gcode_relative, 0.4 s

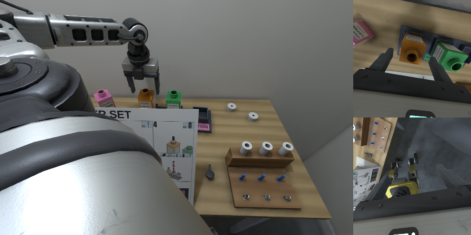R 276 -170 404, 0 0 -100, 0 -100 0, 110. L 296 514 143, 0 0 -100, 72 -70 0, 84. Base. Head 52 49. Camera 89 61 534, 41 52 -75, 78 -62 0

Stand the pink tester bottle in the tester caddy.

T2 G91 G1 X-39.0 Y32.5 Z35.9 A-0.2 B0.1 C12.1 S84.5
